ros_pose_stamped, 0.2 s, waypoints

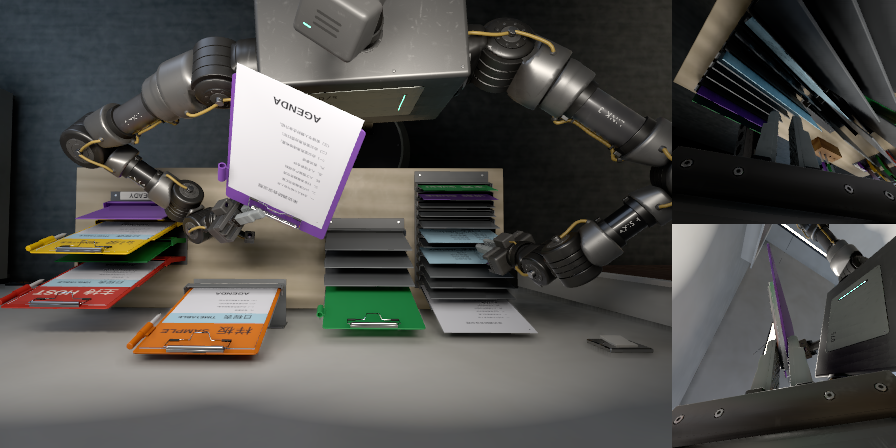R 320 -219 1206, -8 78 62, -72 38 -57, 12. L 429 305 1013, -17 -29 -94, 49 -86 17, 14. Base. Camera 391 -56 2106, -4 -1 -100, 6 100 -1
right_pose: {position: {x: 0.3199, y: -0.2189, z: 1.2064}, orientation: {x: -0.412, y: 0.136, z: 0.374, w: 0.820}}
right_gripper: {position: 0.0118}
left_pose: {position: {x: 0.4287, y: 0.3052, z: 1.0126}, orientation: {x: 0.956, y: 0.240, z: -0.119, w: 0.121}}
left_gripper: {position: 0.0140}
base: {forward: 0.0000, left: 0.0000, turn_left: 0.000}

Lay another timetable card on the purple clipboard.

right_pose: {position: {x: 0.3233, y: -0.1970, z: 1.1983}, orientation: {x: -0.409, y: 0.137, z: 0.376, w: 0.820}}
right_gripper: {position: 0.0003}
left_pose: {position: {x: 0.4270, y: 0.3278, z: 1.0106}, orientation: {x: 0.962, y: 0.092, z: -0.065, w: 0.250}}
